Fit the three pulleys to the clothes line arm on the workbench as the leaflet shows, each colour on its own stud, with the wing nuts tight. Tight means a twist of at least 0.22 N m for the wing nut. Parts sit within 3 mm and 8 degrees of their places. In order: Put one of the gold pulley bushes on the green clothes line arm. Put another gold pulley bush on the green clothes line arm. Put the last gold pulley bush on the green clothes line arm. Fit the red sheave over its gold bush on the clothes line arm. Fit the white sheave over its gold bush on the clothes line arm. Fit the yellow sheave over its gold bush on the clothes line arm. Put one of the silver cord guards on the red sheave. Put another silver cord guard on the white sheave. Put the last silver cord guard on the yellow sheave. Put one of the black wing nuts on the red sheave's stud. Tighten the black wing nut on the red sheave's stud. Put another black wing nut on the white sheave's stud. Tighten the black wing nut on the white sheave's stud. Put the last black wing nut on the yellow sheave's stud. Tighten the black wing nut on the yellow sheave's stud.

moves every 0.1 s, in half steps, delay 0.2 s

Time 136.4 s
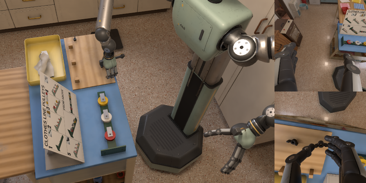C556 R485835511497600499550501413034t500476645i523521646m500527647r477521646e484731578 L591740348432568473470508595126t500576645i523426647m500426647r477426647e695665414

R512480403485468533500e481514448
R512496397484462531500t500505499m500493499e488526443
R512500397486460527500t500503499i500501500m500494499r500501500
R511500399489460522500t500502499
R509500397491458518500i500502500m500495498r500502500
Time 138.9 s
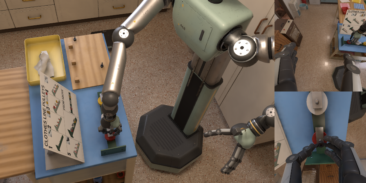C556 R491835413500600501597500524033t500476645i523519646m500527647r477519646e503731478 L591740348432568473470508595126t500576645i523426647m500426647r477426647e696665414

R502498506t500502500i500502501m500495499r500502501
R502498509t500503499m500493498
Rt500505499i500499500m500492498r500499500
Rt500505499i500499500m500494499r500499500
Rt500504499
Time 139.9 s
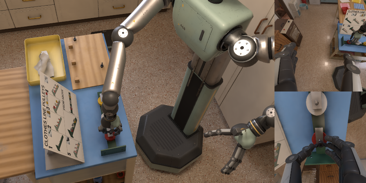C556 R491835413500600501597500524034t500475645i523521646m500527647r477521647e502730479 L591740348432568473470508595126t500576645i523426647m500426647r477426647e696665414

R501510504t500505499i500499500m500493499r500499500
R500512503t500507498i500498499m500492498r500498499
R501514502t500508498i500497499m500492498r500497499
R503514503i500498499r500498499
R499510506500528500500t500506499m500493499
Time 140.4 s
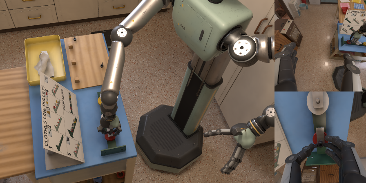C556 R490838413500600498597500524033t500476645i523520646m500526647r477520646e502732479 L591740348432568473469508595126t500576645i523426647m500426647r477426647e696665414

R499504506500570500500t500505499
R501500507500596500500t500504499i500501500r500501500
R501500507500604500500m500494499
R502500506500580500500t500502499m500497499
R501500504500536500500t500499500i500499500m500499500r500499500
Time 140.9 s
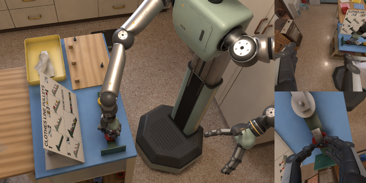C556 R490839413499600499593500462034t500476645i523520645m500527647r477520646e503736480 L591740348432568473470508595126t500576645i523426647m500426647r477426647e696665414

Ri500500499m500501500r500500499
Rt500499500i500501500r500501500
Rt500499500i500502500m500501500r500502500
Rt500498500i500503501m500502500r500503501
Rt500494500i500506501m500505500r500506501
Rt500491500i500510501m500508500r500511501
Ri500510501m500505500
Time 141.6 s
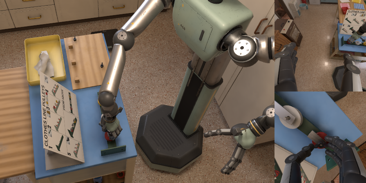C556 R490840413499600499585501448038t500474645i523522646m500529647r477521646e504737480 L591740348432568473470508595126t500576645i523426647m500426647r477426647e696665414

Rm500502499r500508500
Rm500499499r500504500
Ri500502500
Rm500499500
hold
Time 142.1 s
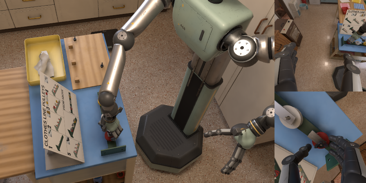C556 R490840413499600499586501448050t500466645i523533647m500533647r477532646e504737480 L591740348432568473470508595126t500576645i523426647m500426647r477426647e696665414

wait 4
R501496504500474500500
R503492503500430500500
R501492502500404500500
R501496502500396500500
R501496502500422500500
R501496504500466500500
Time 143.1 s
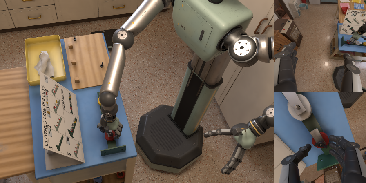C556 R490839413500600499600500509050t500465645i523533647m500533647r477533646e503734479 L591740348432568473469508595126t500576645i523426647m500426647r477426647e696665414

hold
R501500504
R501500504498500501500
hold
hold
